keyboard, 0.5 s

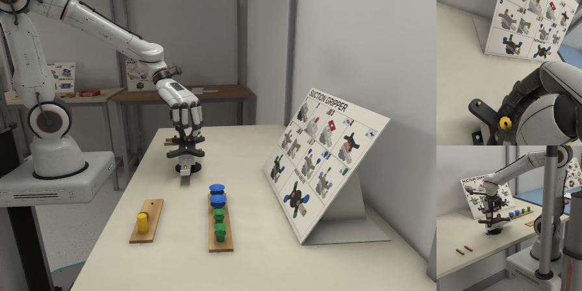R -115 296 1016, 0 100 0, 77 0 -64, 19, tips 21 47 176, 34 86 178, 9 87 177, -14 57 92, -30 56 83. Base. Camera 1253, -1 31 95, 100 2 0

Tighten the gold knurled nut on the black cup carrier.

> d1 e55 x17 thumb 1 5 -2 index 0 -2 -1 middle 0 -1 0 ring 0 1 -6 little 0 1 -5
